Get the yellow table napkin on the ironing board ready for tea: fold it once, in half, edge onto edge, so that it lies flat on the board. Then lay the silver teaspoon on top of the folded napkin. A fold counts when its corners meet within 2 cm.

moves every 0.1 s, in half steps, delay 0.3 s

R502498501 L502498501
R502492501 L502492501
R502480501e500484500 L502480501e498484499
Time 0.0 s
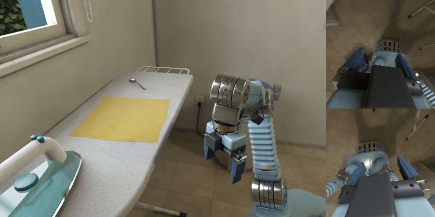C529 R535615365500600500452500587094e577595421 L561615264500600500452500588094e629596281

R502464501e500466500 L502464501e500466500
R503450499e498454499 L502450501e497454501
R500444500e496454495 L500444500e493456500
R500446500e498454496 L500446500e493456500
R502450501e499454497 L503450499e497456501
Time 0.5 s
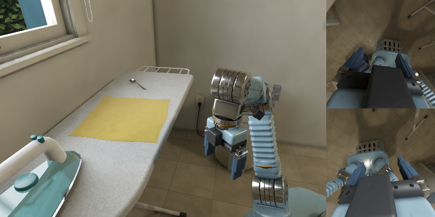C529 R535609365500600500452500587094e577590421 L561609264500600500452500588094e628591281

R504452500e500456500 L503452502e500456500
R502454501e500456500 L502454501e500456500
R502456501e500456500 L502454501e500456500
R502460501e502456501 L502458501e503456499
R502468501e503460507 L502468501e508458498
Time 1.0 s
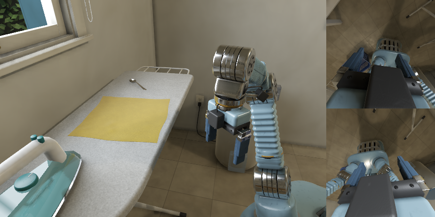C529 R535597365500600500452500587094e576579420 L561597264500600500452500588094e627579281

hold
hold
hold
hold
hold
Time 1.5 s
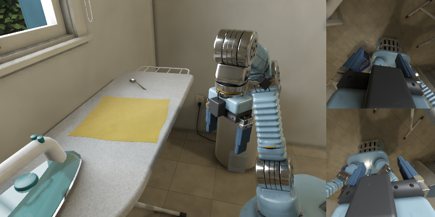C529 R535591365500600500452500587094e577571421 L561591264500600500452500588094e629572280

R501496503499500502460 L498496506499502502460
R491498521497500505460 L481498533500510507460
R482500543495498508466 L462498563503520514463
R474500562494498510500 L448498585504528519500
R471498567492498512500 L442500594504530519500
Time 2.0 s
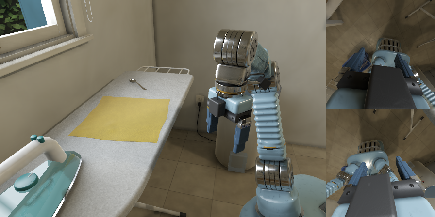C529 R534591366499600499452500587071e578572422 L560591266498600500454499589074e629572281

R472498570491496513500 L440500597505532522500
R471498572493496515500 L439500599505532522500
R472498570493496515500 L439498599505532522500
R470498569493498515500 L438498600505532522500
R469498570491498513500 L439498599506532523500
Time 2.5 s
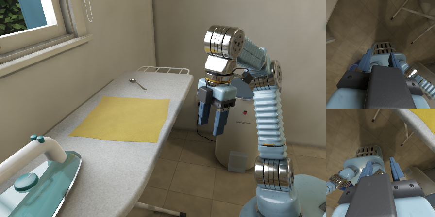C529 R527592383489599492449501586052e584575433 L545592289482598506479491597051e626571284

R469498570491498513500 L439498599506532523500
R470498569491498513500 L440498597505532522500
R471498567493498515500 L442498598505532522500
R473498568493498515500 L442496598505532522500
R473498568494498513500 L441496600506532523500
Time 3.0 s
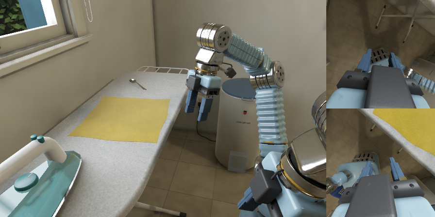C529 R518592401478596484447502585052e590579442 L529592314468593516509486599051e618572289

R472498570493498515500 L442498598506532523500
R470496569493496515500 L442498598506532523500
R471496567491496513500e502518527 L442496598505532522500
R472496565492498512500e498518525 L442496598505532522500
R473498564494498513500 L443496599505532522500
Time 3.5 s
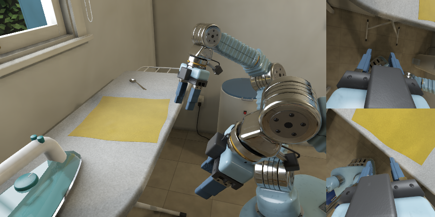C529 R511593419467592477445501583052e594583448 L514592339458585531538486591051e607574295

R475498560494498513500 L444496597506532523500
R479496555494498513500 L447496594505530522500
R480496549494498510500 L449496586505528522500
R484496544495500508500 L456496576504524519500
R484496540496500507500 L461496568504522517500
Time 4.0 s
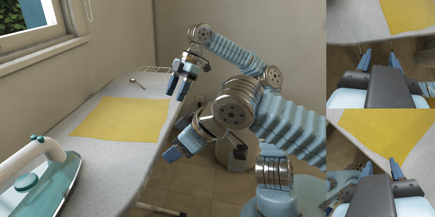C529 R503593434459586471442500582052e594587453 L500592364454576546564492577051e592582306

R487496535497500508500 L468496560503518514500
R489496528497498508500 L474496548504514512500
R494496517 L485496526503508507500
L495496508
hold
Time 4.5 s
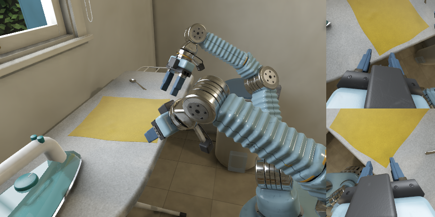C529 R499593444454582467441500581052e592590456 L490592381454569556577500564051e580593320

hold
hold
hold
hold
R506494499 L507494497
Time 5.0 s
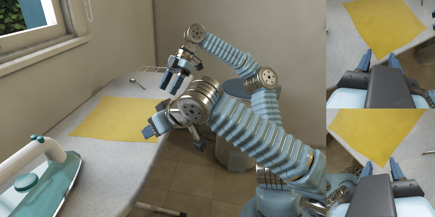C529 R499593445453582466441500581052e591590456 L489592382454568557578500563051e578595323

hold
R506494499
hold
hold
R495512497 L498512503500504500500
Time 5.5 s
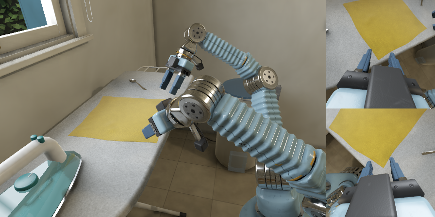C529 R499592445453582466441500581052e592590456 L489592382454568557578500563051e579595322

R490526494 L494526510498506499500
R487530494 L490532512498508499500
R492526495 L492526512
R495520497e498510511 L496520507500504500500
R497514498e496510509 L498514503498504499500
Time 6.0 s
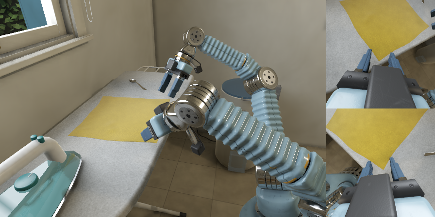C529 R497597444453582466441500581052e592591457 L488596383456569558580500560051e577597324

R498506499 L501508503
L501504503
L502504501500500500500
hold
L502504497
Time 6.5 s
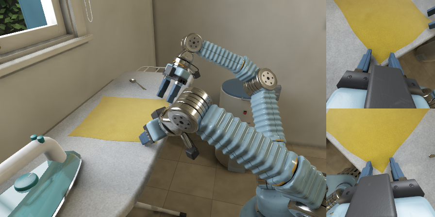C529 R496600444453582466441500581052e592592458 L486599384458569558581500558051e575600326

L501504498
R501500498500500500493 L501504498498500499493
hold
L502504501500500500493
R501500498501500498493
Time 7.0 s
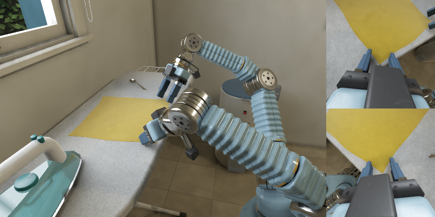C529 R496600444453582466441500581051e592592458 L486599384458569559581500558044e575600325

L501504498498500499493
R501500498500500500493
L503504499498500499493
R501500498500500500493
L501504498500500500493
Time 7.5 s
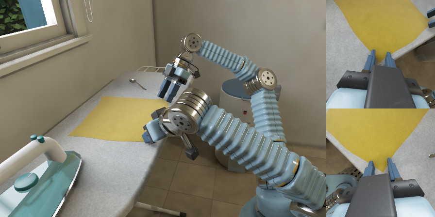C529 R496600444454582466441500581034e592592458 L486599385458569559581500558030e575600326

R500500500500500500493
L503504499498500499493
R501500498500500500493
L502504501498500499497
R501500498500500500494
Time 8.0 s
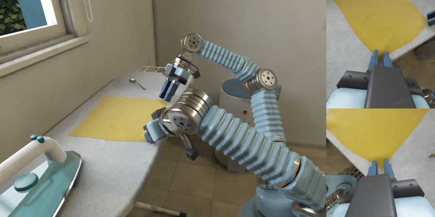C529 R496600444453582466441500581021e592592458 L486599384458569559581500558009e575599324

L501504498498500499497
R501500498500500500497 L501504498
hold
R501500498500500500497 L501504498500500500504
hold
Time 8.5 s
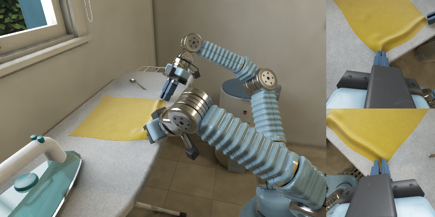C529 R496600444453582466442500581004e592592458 L486599385458569559581500558002e575600325

L501504498
hold
hold
R501500498500500500504
hold
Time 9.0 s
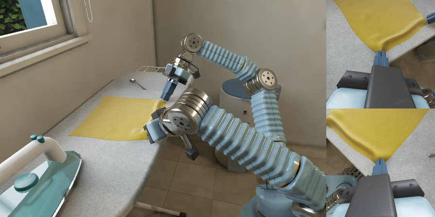C529 R496600444453582466442500581002e592592458 L486599385458569559582500558002e575599324

hold
hold
hold
R514472490499508502490 L511480490500496500490
R528442482497516505500 L521454482502494501500
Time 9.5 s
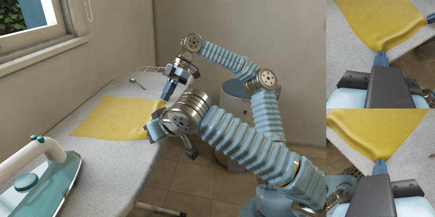C529 R496600444453582466442500581002e592592458 L486599385458569559582500558002e575599324

R544414476496522509500 L533424474504492505500
R548408476495524511500 L539416473506492506500
R550406478494524510500 L542414472506490506500
R550406478494522510500 L543416473507490504500
R555408478495518511500e521488482 L548418476504492505500
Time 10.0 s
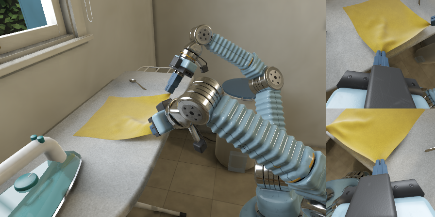C529 R503586440445578471453499588001e599589454 L491587381454566559579500562002e580593321

R558408480496516514500 L555420478504492505500
R562408481497512512500 L561420480504492505500
R561412482497512512500 L562424481504494505500
R559414483496510509500 L559430483504494505500
R557418485496510509500 L555434485505494503500
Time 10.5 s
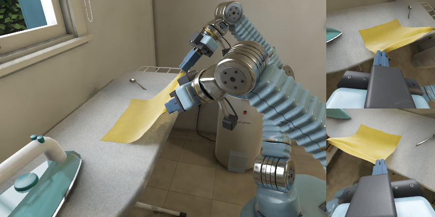C529 R516563435433571478468499595001e605585448 L504567375447562558574500568002e591583316

R553424484496510509500 L550440485503496502500
R549432486499510509500 L546446487503496502500
R541440488498508506500 L540454490502496504500
R529452492498506506500 L527462491502496504500
R489480502 L489484502506494509500
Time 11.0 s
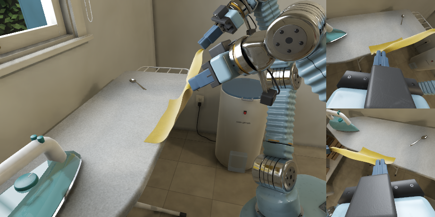C529 R530544431425564482477500597001e605579440 L517552371443558558571500571002e598578317

R447506516 L446510518510492514500
R417522522 L415526521514490519500
R406524528 L400530526516488522500
R401526529 L398530525518488524500
R401526529 L398530525518488524500
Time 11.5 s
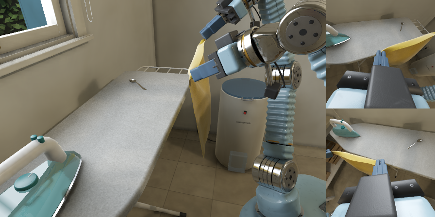C529 R524541432423562484479500598001e600577437 L511550373435549557567501575002e600577314

R401528529 L398530525517488525500
R402526530 L399530528517488525500
R401526532 L400530526517488525500
R402526530 L401530524516488522500
R423518524 L423524520514490519500
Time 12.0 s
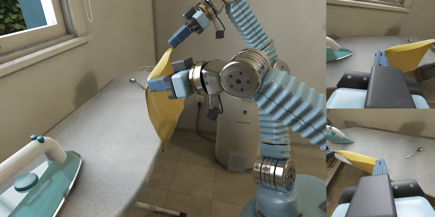C529 R498548440424563483479501598001e588576437 L485558380421527556558502581002e592582314

R446512518 L446516513510492514500
R463506514 L461508508509492513500
R465508513e451494454 L461510508507494512500
R460512515e440496445 L459518509506494509500
R454530516503502499500e448500459 L455534507502494504500
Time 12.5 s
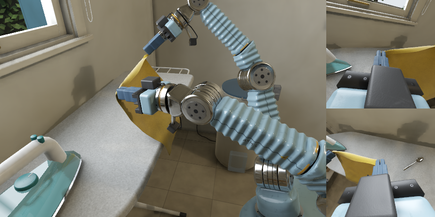C529 R480554445424562483479500598001e574575430 L467564385415509552552501586002e582591322

R450548518502502497500e464504479 L455550511499496497500
R462570518500502493500e504498505 L470560507495500490500
R477588514501500491500e542496531 L495562497489504481500
R510590499504492486500e567500555 L524552489482510476500
R542580487509482482500e566510564 L543544485480514473500
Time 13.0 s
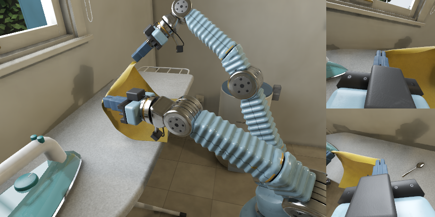C529 R468565449425565484480501598001e565575422 L456574388414509550550500587001e572606332

R562566478509476482500 L552536481481516471500
R569556478507474481500 L554534482479516470500
R565548480506476483500 L554534482479516470500
R557540482507480485500 L554534482480516473500
R541526488505486489500 L542524487485512479500
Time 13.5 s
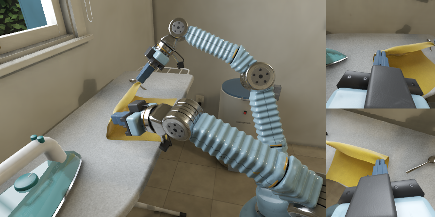C529 R477584446438575477466500594002e581577436 L464586386425535555560501580001e574600325

R522510492 L524510492
hold
hold
hold
hold
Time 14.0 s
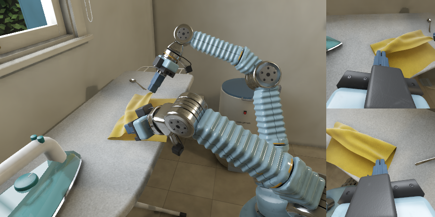C529 R484591444446580474457501590002e585578439 L471591384435551557566500575001e574601325

hold
hold
hold
hold
R504494500
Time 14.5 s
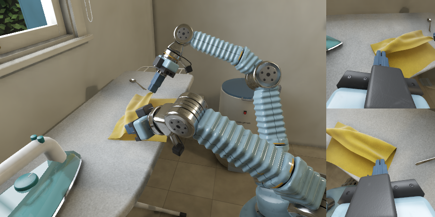C529 R484591444446580473457501590001e585578439 L471591384435551557566500575001e574601325

hold
hold
hold
hold
hold
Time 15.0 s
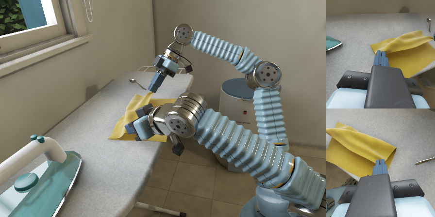C529 R484591444446580473457501590002e585578439 L471591384435551557566500575001e574601325

hold
hold
hold
hold
hold
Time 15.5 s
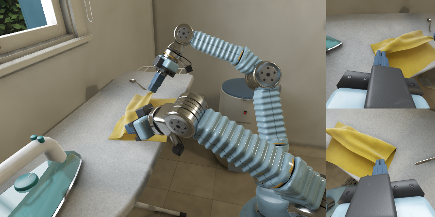C529 R484591444446580473457501590001e585578439 L471591384435551557566500575001e574601325

hold
hold
hold
hold
hold
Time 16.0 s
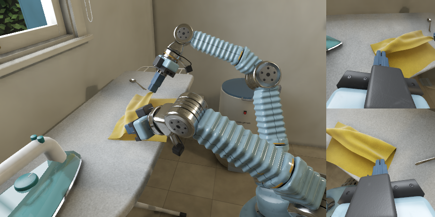C529 R484591444446580473457501590001e585578439 L471591384435551557566500575001e574601325

R499468502500506507500 L498462499507494512500
R495440504499512513500 L493428503514488523500
R494420506497516515500 L492406502519484529500
R492418509495518516500 L490404505521482530500
R490416508495518516500 L486406503523480531500
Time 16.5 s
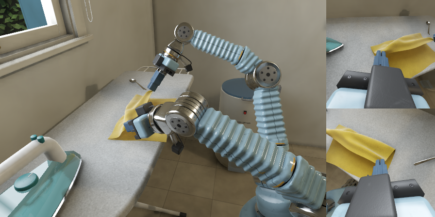C529 R483585444442578475460500592001e585578438 L470585384430544557563501577001e576598324

R492416509496518517500 L488410504522482533500
R485420509496518517500 L481422504522486533500
R477430514496516517500 L474440507522490533500
R469456516496510514500 L470466509518494531500
R463478517498506511500 L472482506515496529500
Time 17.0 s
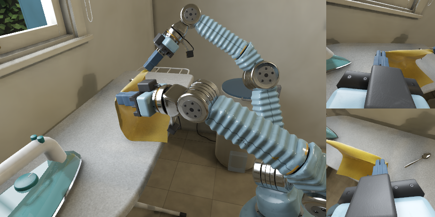C529 R480565446429568482475499597001e580575433 L466564386415514551552501586002e579595326

R460494517500502507500 L472498506514498523500
R464520515503500499500 L471530508505500508500
R477552514504500493500 L474562507495504492500
R494570510502500489500 L491574506487506480500
R511572502502496489500 L513566499483508475500
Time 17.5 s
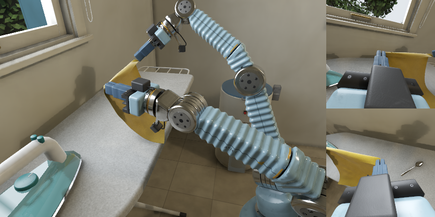C529 R471562450424563484479500598002e566575423 L458563389414492550550500587002e575601328

R534564496506490487500 L533552493478510472500
R557556489507482485500 L547542490476514470500
R569546485507480485500 L555536488477516469500
R569544485507480485500 L555534488477516469500
R564540486507482485500 L556534486475514469500
